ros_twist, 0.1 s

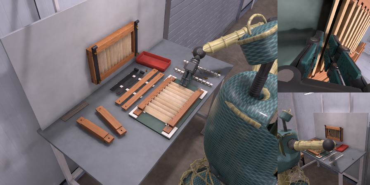R 507 -231 48, -5 72 -70, -5 69 72, 14. Base. Camera -73 884 1127, 48 -54 -69, -75 -66 0

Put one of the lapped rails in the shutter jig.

twist: {linear: {x: 0.006, y: -0.027, z: 0.161}, angular: {x: 0.00, y: 0.00, z: 0.00}}
gripper: {position: 0.014}
cmd_vel: {linear: {x: 0.000, y: 0.000}, angular: {z: 0.00}}
